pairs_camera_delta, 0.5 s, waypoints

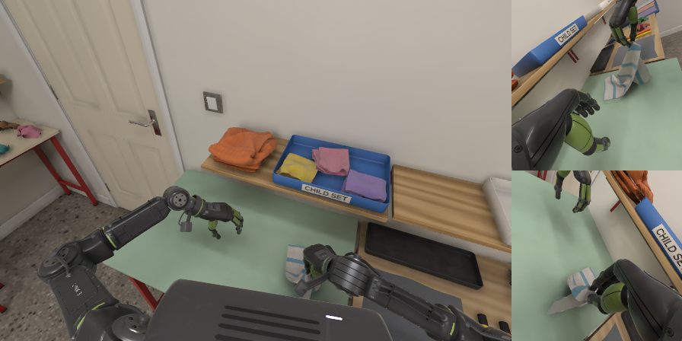R 164 297 724, 6 72 69, -30 -64 70, 0, tips 17 37 125, 21 54 125, 4 49 126, -12 47 121, -27 49 109. L -94 211 840, 18 78 60, -96 28 -8, 55, tips 15 -12 125, 21 -82 125, 4 -81 125, -12 -82 121, -28 -84 109. Base. Camera 923, 0 -75 -67

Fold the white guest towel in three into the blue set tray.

R: position x=+7 y=-58 z=-39 rotation rx=+2.1 ry=-7.2 rz=-13.8 thumb thumb_x=+0 thumb_y=+23 thumb_z=-10 index index_x=-2 index_y=-12 index_z=-5 middle middle_x=+0 middle_y=-7 middle_z=-4 ring ring_x=+0 ring_y=+0 ring_z=+0 little little_x=-1 little_y=+0 little_z=+0 | L: position x=+15 y=-15 z=-11 rotation rx=-10.6 ry=-3.2 rz=-5.1 grip=+1 thumb thumb_x=+0 thumb_y=+0 thumb_z=+0 index index_x=+0 index_y=+0 index_z=+0 middle middle_x=+0 middle_y=+0 middle_z=+0 ring ring_x=+0 ring_y=+0 ring_z=+0 little little_x=+0 little_y=+0 little_z=+0 | base forward=+0 left=+0 turn_left=+0.0
